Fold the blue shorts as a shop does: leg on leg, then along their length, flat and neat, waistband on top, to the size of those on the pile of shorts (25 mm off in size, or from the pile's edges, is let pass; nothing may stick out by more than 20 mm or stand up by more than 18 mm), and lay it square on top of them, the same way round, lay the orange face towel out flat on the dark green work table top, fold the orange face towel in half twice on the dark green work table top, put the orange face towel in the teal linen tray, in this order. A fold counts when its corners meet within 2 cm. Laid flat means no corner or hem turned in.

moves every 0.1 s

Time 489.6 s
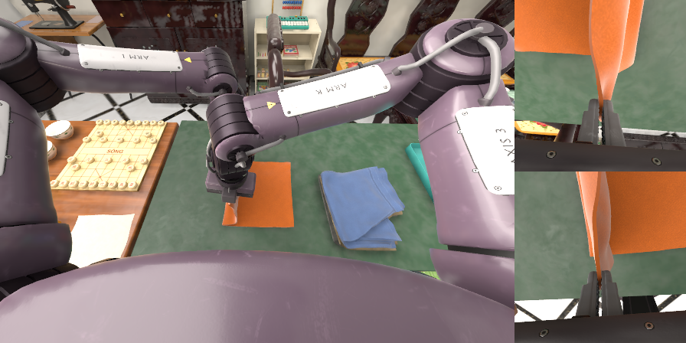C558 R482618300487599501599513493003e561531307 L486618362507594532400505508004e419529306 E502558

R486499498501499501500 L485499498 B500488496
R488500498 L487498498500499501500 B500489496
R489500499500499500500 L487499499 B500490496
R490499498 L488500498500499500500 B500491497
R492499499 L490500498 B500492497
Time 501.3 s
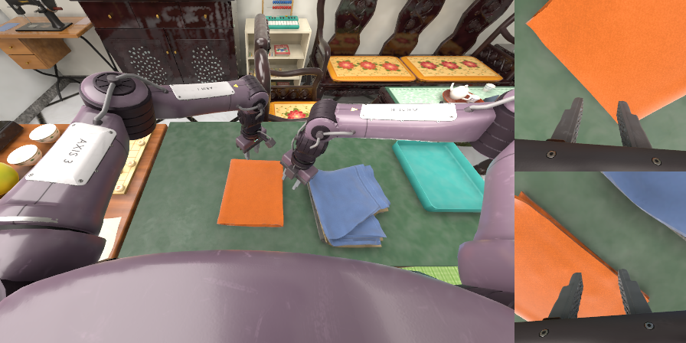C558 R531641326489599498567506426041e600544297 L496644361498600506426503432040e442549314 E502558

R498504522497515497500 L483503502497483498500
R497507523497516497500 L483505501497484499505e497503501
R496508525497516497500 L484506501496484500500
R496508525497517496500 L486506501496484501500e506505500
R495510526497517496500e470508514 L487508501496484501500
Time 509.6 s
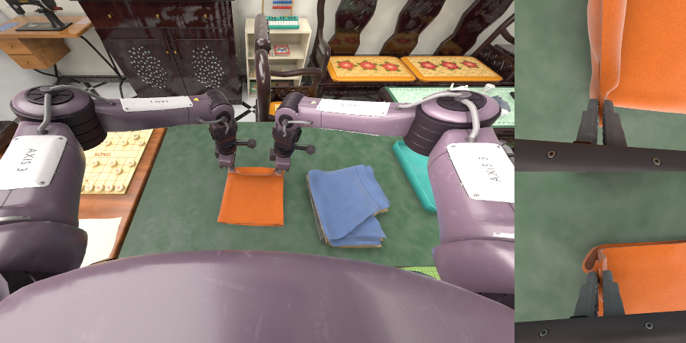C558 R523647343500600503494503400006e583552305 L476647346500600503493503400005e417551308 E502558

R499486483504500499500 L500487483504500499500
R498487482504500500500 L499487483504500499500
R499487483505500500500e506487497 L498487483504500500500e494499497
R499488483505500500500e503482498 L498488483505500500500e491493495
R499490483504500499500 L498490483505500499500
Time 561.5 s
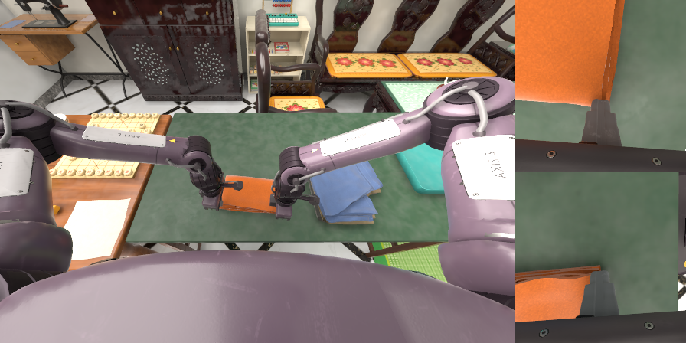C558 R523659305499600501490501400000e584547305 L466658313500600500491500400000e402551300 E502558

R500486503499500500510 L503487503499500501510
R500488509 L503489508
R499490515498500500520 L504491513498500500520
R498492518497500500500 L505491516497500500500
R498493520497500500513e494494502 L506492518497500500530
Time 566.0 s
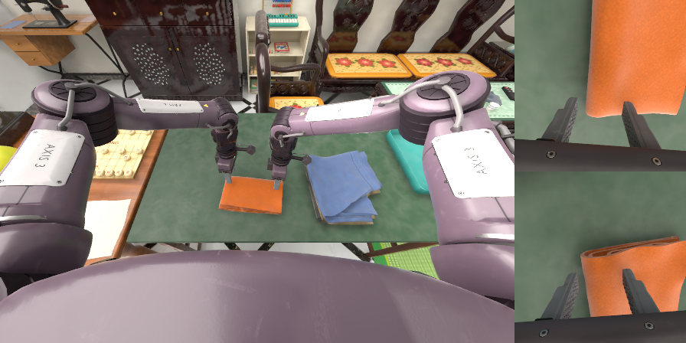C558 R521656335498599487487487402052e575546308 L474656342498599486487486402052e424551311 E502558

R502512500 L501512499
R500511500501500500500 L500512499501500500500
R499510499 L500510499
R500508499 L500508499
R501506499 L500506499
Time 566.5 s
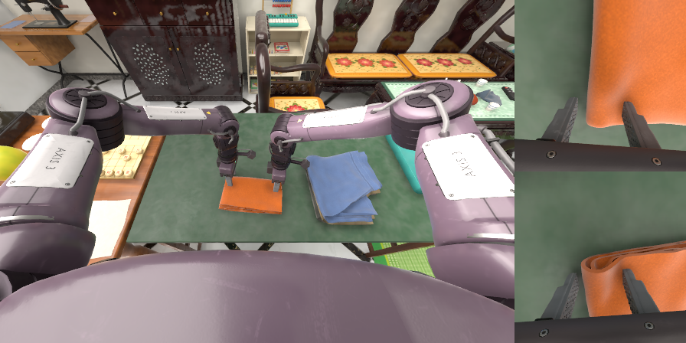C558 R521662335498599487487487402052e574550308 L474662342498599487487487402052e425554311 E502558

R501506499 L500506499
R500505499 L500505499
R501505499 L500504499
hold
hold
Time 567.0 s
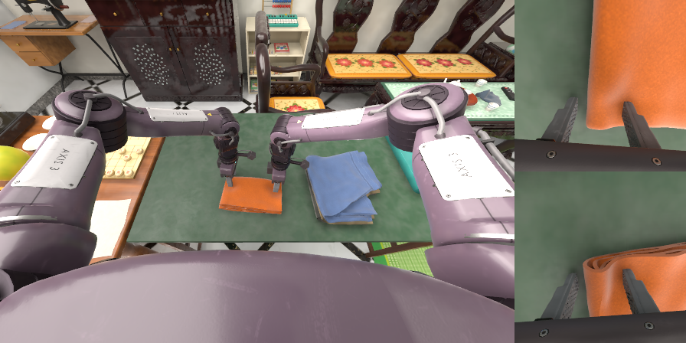C558 R521663336497599487487487402052e573551309 L474663342498599487487487402052e426556312 E502558

R501504499500500499496 L500503499500500500496
R501504498 L500503498499500500500
R501504497499500500494 L500503498498500500494
R501504497498500501500 L500503497497500500500
R501504497497500500494 L500502496497500501500
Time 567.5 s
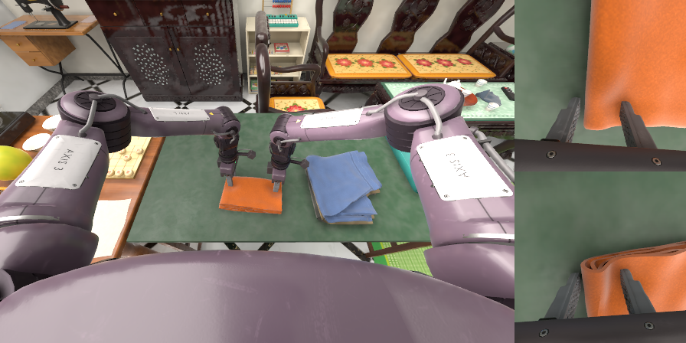C558 R521663335497598483488483402043e572552309 L474663342498598483487483402046e428556312 E502558

R501505497497500500500 L499502496497500501494
R501505497498500500494 L499503496497500500500
R501504496498500500500 L499503497498500500494
R501504497498500500494 L499502496498500501500
R501504496498500500500 L499503496497500501494
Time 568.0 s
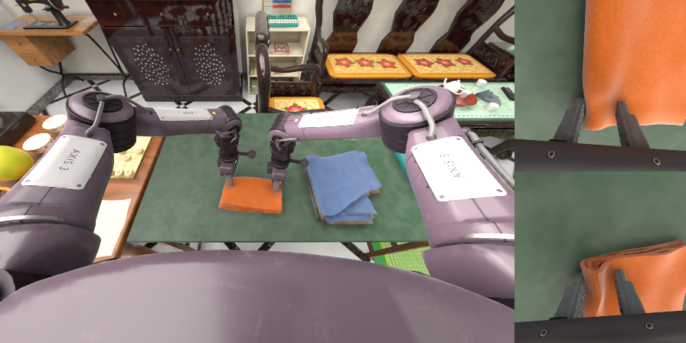C558 R521663334496597477488477403033e570553309 L474663341497597478488478403036e430557313 E502558

R501504497498500500494 L500503496497500501500
R501504496497500500500 L500503496496500500494
R501504496496500500494 L499503495496500500500
R500504496496500501500 L498502495496500501494
R500504495496500500494 L498502495496500501500
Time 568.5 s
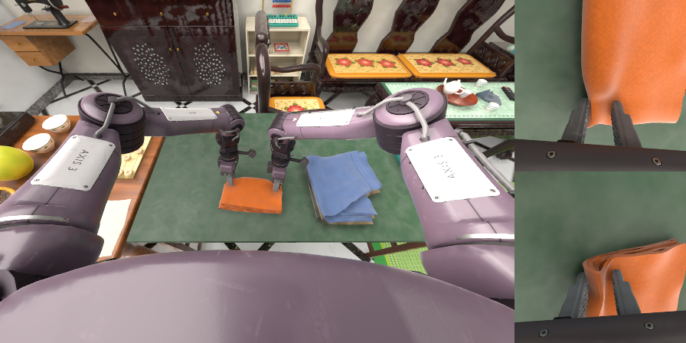C558 R521663333495596471488471405027e569554309 L474663339497596471488470405026e433558313 E502558

R501504494497500500500 L499502496497500501494
R501503494 L499502495
R501503494 L499502495499501500494
R500503494500500500494 L498501495
R500503494 L498502495500500500494
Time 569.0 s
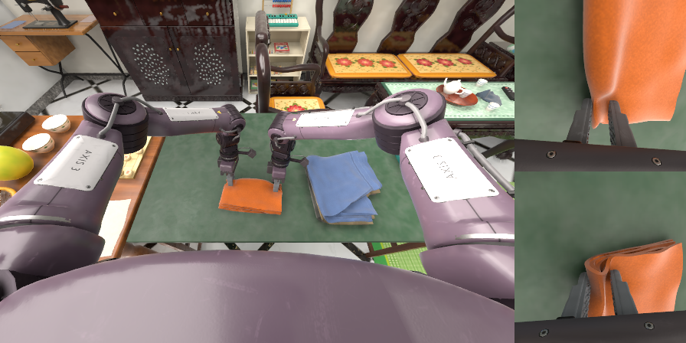C558 R521663332495595469488468406023e568554309 L474663338496594467488467406016e435558313 E502558

R501503494 L499502495
R501502494 L499502495500500501494
R501502495499500499494
R501503496 L499502496500500500495
hold
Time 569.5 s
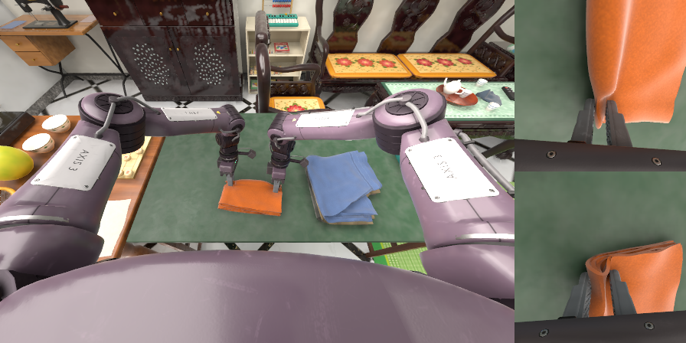C558 R521663331495595468488468406021e568554309 L473662337496595468488468406013e434558313 E502558

hold
R500503496500500500494
L499502497500500500496
R501503497500500500504
L499503497500500501504
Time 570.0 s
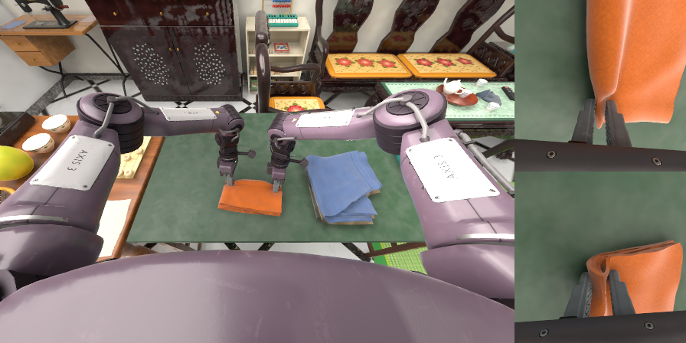C558 R521663331495595468488468406020e569554309 L473662337496595468488468406011e433558313 E502558

hold
L500503498500501500504
hold
L499503498500500500500
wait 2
R501502497 L500501498
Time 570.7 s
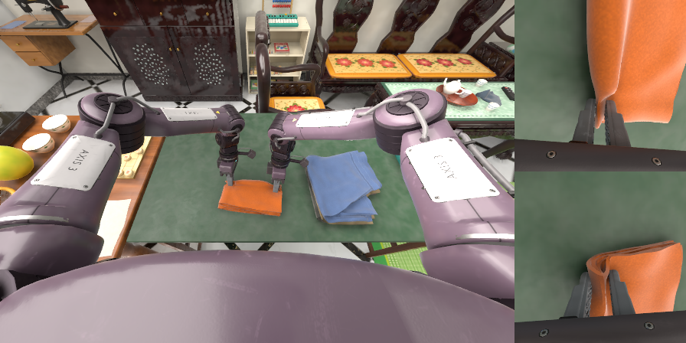C558 R521663331495595468488468406020e569554309 L473662337496595468488467406011e433558313 E502558

R501500497 L500499497
R501496497500500500504 L500496497
R501494497 L499493498
R501492496500500499504 L499491497
R501490496500500499504 L500489496500500500504
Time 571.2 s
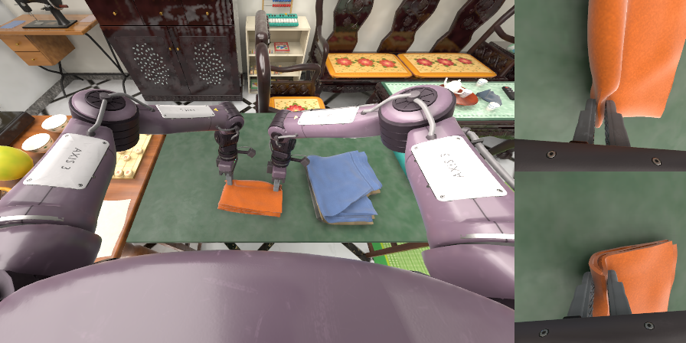C558 R521660330495595468487468406014e570552309 L473659336496595468488468406010e432556312 E502558

R500489495501500500504 L500488495e500490501
R500489494 L499488494501500500500
R500487493501500500504 L499488493e496487500
R500486492501500500500e504490498 L499488492501500500500
R500487491 L500487491501500500500
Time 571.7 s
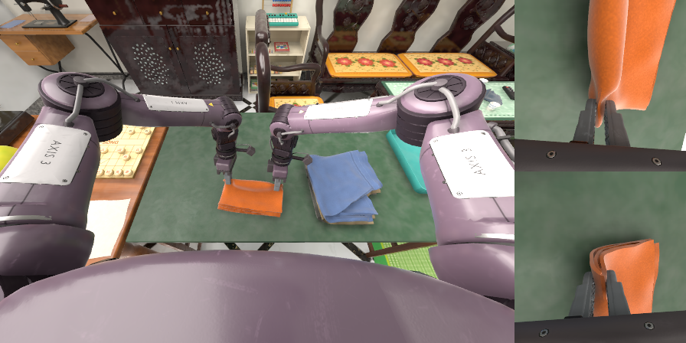C558 R521652327495595470487470405013e574547308 L473652333496595470488469406010e428549312 E502558

R500487491501500500500 L500486491501500500500
R499487491 L499486491501500500500
R500486490501500500500 L499486490501500500500
R500485488502500499500 L499486489501500500500e493487497
R500485487502500499500 L499485488502500500500e493482496
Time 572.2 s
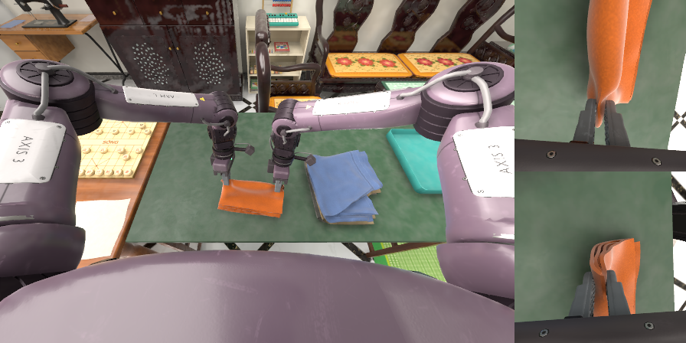C558 R520645322496596473487472405013e579542306 L473645329496596472488472405010e422543310 E502558

R500485488502500500500 L499484487502500500500
R499484489502500500500 L499484488
R499485488e504489498 L499485489501500500500
R499485489502499499500 L499485489502500500500
R500484493 L499484492502500499500
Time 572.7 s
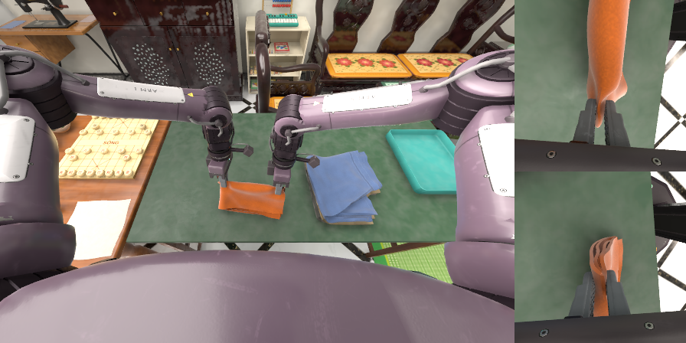C558 R520638317497597476488476404013e583538304 L472637323496597475488475404010e417537307 E502558

R501483495502500500500 L499483494502500499500e496487495
R501481497 L499482497502500500500e500480495
R501482498502500500500 L500481498502500500500
R501485499 L500484498
R501489499501500499500 L500489499501500500500
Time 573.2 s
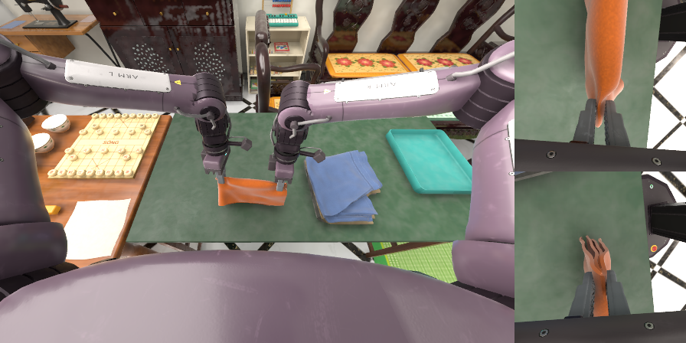C558 R520628316497598479487479403013e586533303 L472627322498598479488479403010e414530304 E502558

R500494499 L500494499
hold
hold
hold
hold
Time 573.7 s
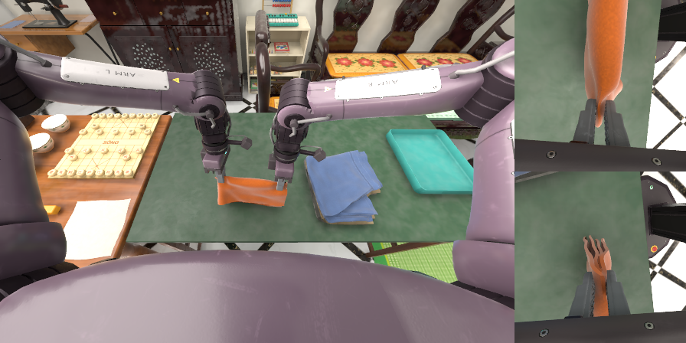C558 R520627316497598480487479403013e586532302 L472627322497598479488479403010e414529304 E502558

hold
hold
hold
hold
hold
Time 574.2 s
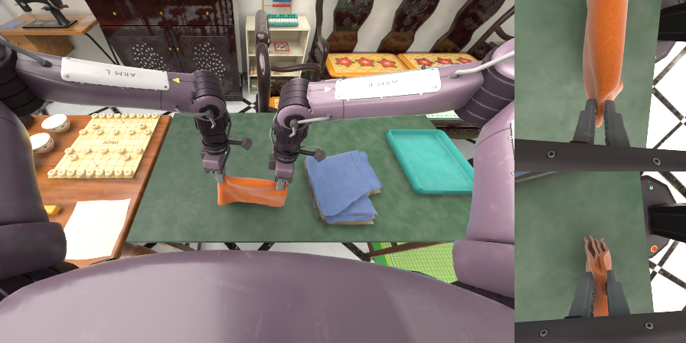C558 R520627316497598480487479403013e586532302 L472627322497598479488479403010e414529304 E502558

hold
hold
hold
hold
hold
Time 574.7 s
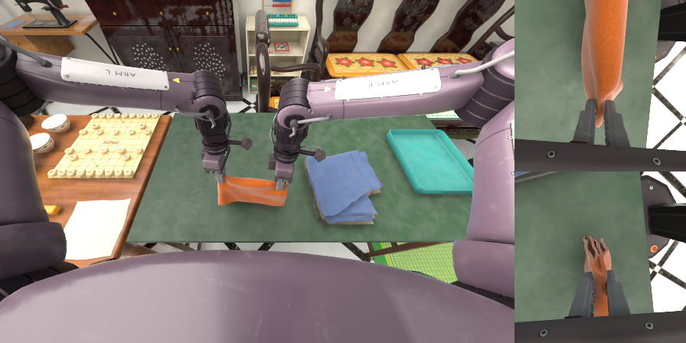C558 R520627316497598480487479403013e586532302 L472627322497598479488479403010e414529304 E502558

hold
hold
hold
hold
hold
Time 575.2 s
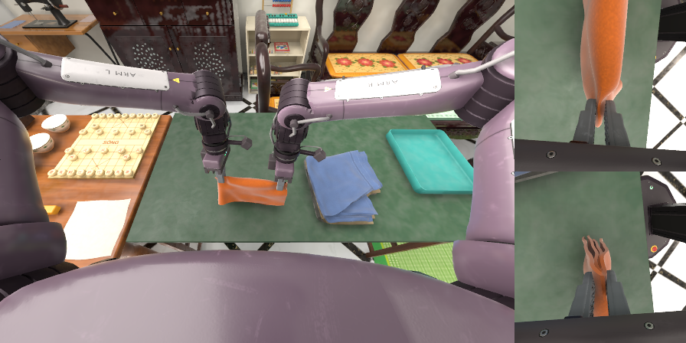C558 R520627316497598480487479403013e586532302 L472627322497598479488479403010e414529304 E502558

hold
hold
hold
hold
hold
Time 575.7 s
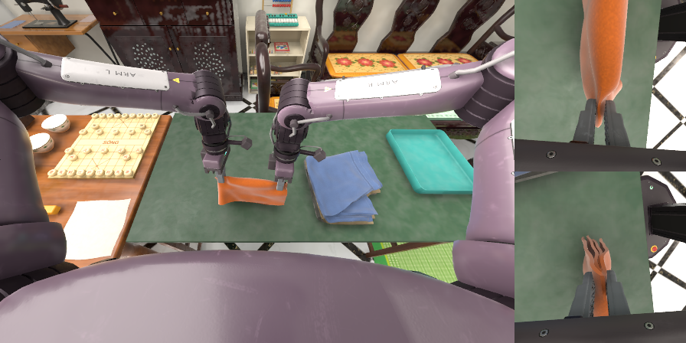C558 R520627316497598480487479403013e586532302 L472627322497598479488479403010e414529304 E502558

hold
hold
hold
hold
hold
hold
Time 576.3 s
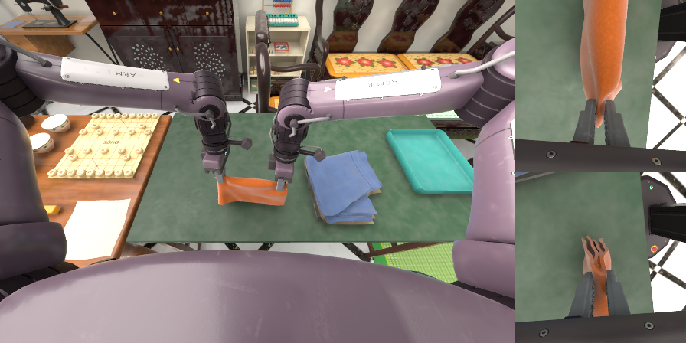C558 R520627316497598480487479403013e586532302 L472627322497598479488479403010e414529304 E502558

R503494499 L503494499
R506488500501499500500 L506487499500499500500
R509481501501498500500e504483493 L510481499500498500500e509485499
R512477502500498500500e503475490 L513477499501498500500e513478497
R513475503500498500500 L514474498501498500500
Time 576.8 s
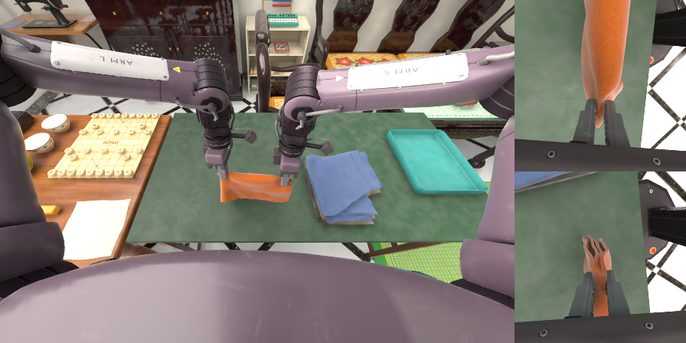C558 R523621316497598480489480403013e588525299 L475621322498598479490479403010e417523303 E502558

R514476503500497500500 L514475498500498500500e512483497
R516479504500497500500e505482489 L516478499499497500500e516481498
R519482505500497500500e504479487 L519482500500497500500
R523486506500496500500 L523486500500496500500
R526490506500495500500 L526490499500494500500
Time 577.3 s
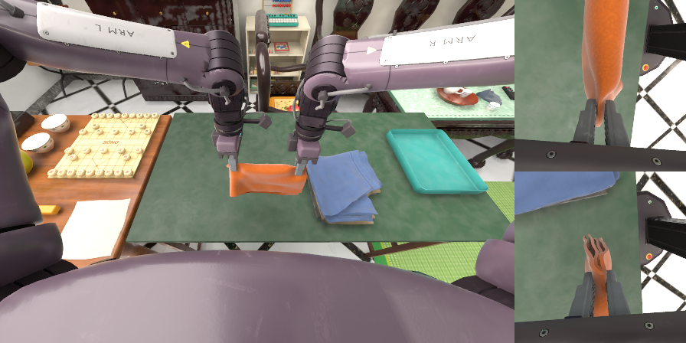C558 R532610319498598480494480402013e592516292 L484609322499598479494479402010e424515302 E502558

R530494507500494499500 L529495499500494500500
R532496508500493499500e508494492 L532498498500494500500
R532497508500494500500 L533499498500494500500
R531498507500494500500 L533499497500494499500
R531499508500494499500 L533497498501494499500e526502504
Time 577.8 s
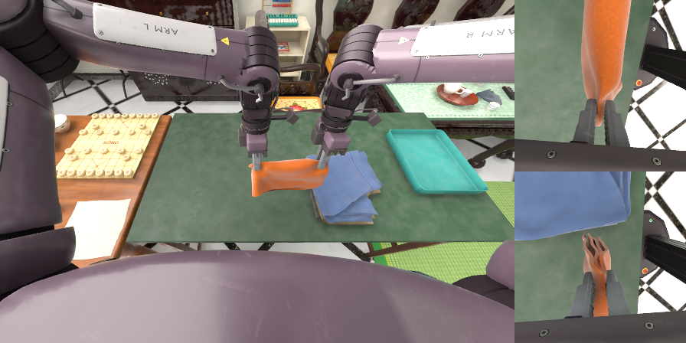C558 R550608324500598479506480402013e598514287 L503607322501598479506479402010e436517306 E502558

R532499509500493499500 L532497499501493500500
R532499508501493500500 L531498499500493500500
R531499507501494500500e504497494 L530500498500494499500
R525498506500496499500 L525499498500495499500
R517498504500497499500 L517499497500497500500
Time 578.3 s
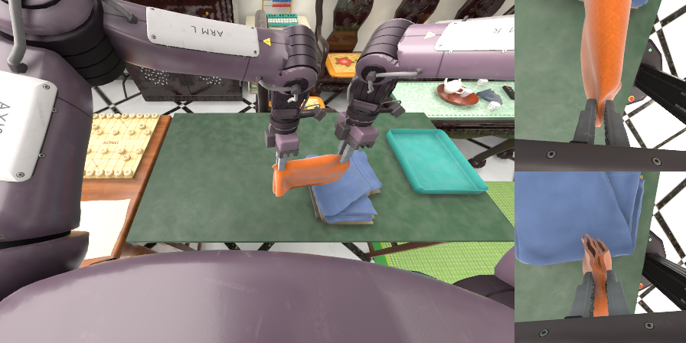C558 R567607329503598480517480404013e601513283 L520606321504598479517479404010e449519307 E502558

R508499502 L507499498
hold
hold
R498499498500499500500 L498499498500499500500
hold
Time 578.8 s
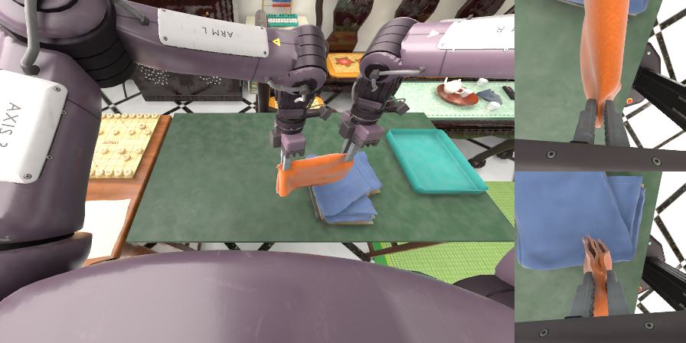C558 R569607330504598480518479404013e602513283 L522606321504598479518479404010e451519307 E502558

L499500499
hold
hold
R498498499 L498499499
R497498499 L497499499
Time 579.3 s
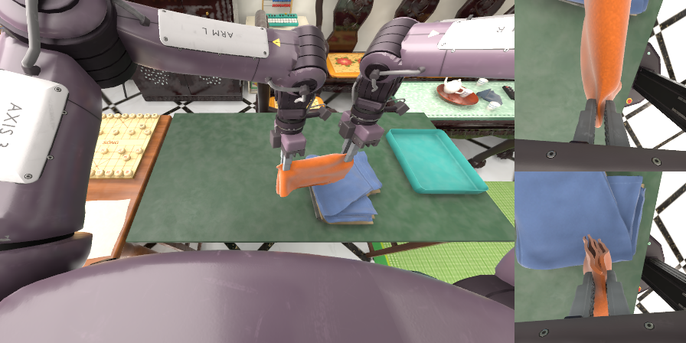C558 R569607330503598480519479404013e602513283 L522607321504598479519479404010e451520307 E502558

hold
hold
L499499498
hold
hold
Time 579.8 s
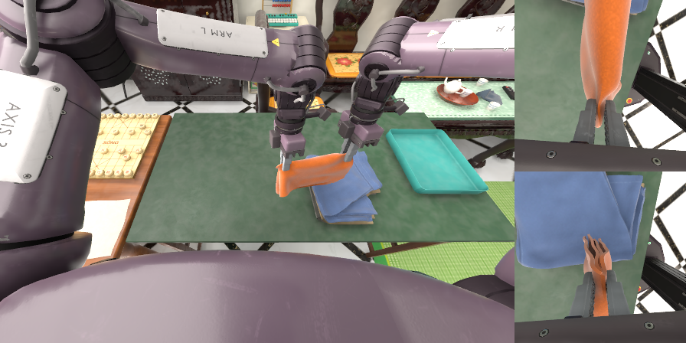C558 R569607330503598480519479404013e602513283 L522606321504598479519479404010e451520307 E502558

hold
hold
B500499500
B502494499
L499499499 B504487497
